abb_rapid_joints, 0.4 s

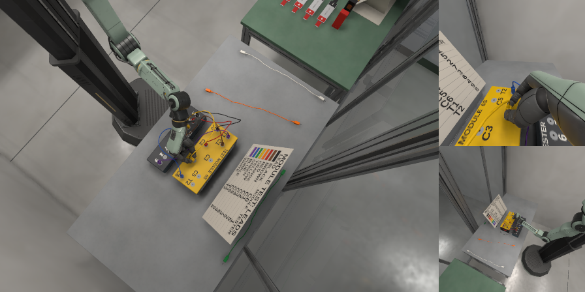R joints 53 10 89 -38 -64 103, 359 -557 137, 40 -45 -80, -74 -67 0, 1, tips 20 42 148, 22 69 150, 9 54 75, -13 52 67. Torso joints 826. Base. Camera 455 -776 1289, 3 22 -98, 99 -11 0
MoveAbsJ [53.4,9.8,88.7,-38.0,-64.3,103.3], vmax, fine, tool0;
g_MoveTo 0.7;
Set_thumb [19.9,42.0,148.4];
Set_index [22.1,69.1,150.3];
Set_middle [8.6,54.4,75.4];
Set_ring [-13.5,51.7,67.2];
Set_torso [826.1];
Set_base [0.0,0.0,0.0];

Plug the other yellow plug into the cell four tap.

MoveAbsJ [53.4,9.9,87.8,-38.2,-63.7,103.9], vmax, fine, tool0;
g_MoveTo 0.1;
Set_thumb [22.2,59.7,142.5];
Set_index [24.5,52.9,144.2];
Set_middle [8.6,54.4,75.5];
Set_ring [-13.5,51.7,67.3];
Set_base [-0.1,0.0,0.0];
